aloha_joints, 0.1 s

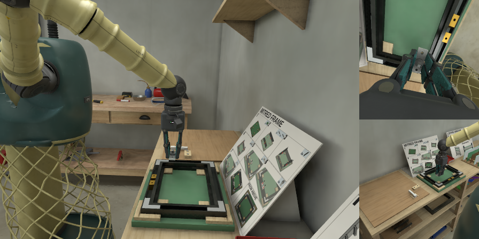R joints 135 43 29 112 -67 -56 -51, 687 -300 970, 1 0 -100, -100 -10 -1, 22. Torso joints 656. Camera 814 -1078 1294, -13 96 -25, 99 14 3
[2.349, 0.749, 0.504, 1.957, -1.167, -0.971, -0.885, 0.19, 0.656]

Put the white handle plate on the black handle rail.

[2.405, 0.828, 0.441, 1.989, -1.200, -0.998, -0.937, 0.11, 0.656]
